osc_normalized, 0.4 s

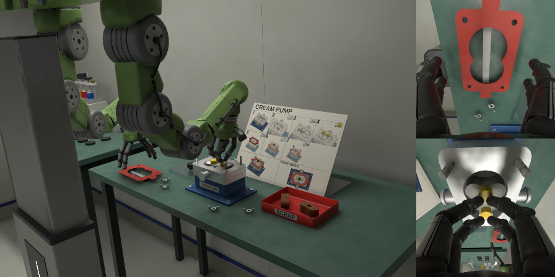R 495 -10 989, 0 34 -94, -100 -1 0, 3, tips 19 -10 147, 18 9 147, -18 10 147, -18 -10 146. L 392 379 920, 0 0 -100, 100 0 0, 126, tips 18 74 146, 18 -74 146, -18 -74 146, -18 74 146. Base. Camera -444 -1004 1465, 64 71 -29, 73 -68 -7

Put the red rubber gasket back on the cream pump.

[0.000, 0.000, 0.149, 0.000, 0.000, 0.000, 0.65, -0.007, -0.053, -0.007, 0.000, 0.056, -0.014, 0.000, 0.069, 0.003, 0.000, -0.067, -0.001, -0.002, 0.000, -0.002, 0.000, 0.000, 0.000, -1.00, 0.000, 0.000, 0.000, 0.000, 0.000, 0.000, 0.000, 0.000, 0.000, 0.000, 0.000, 0.000, 0.000, 0.000, 0.000]
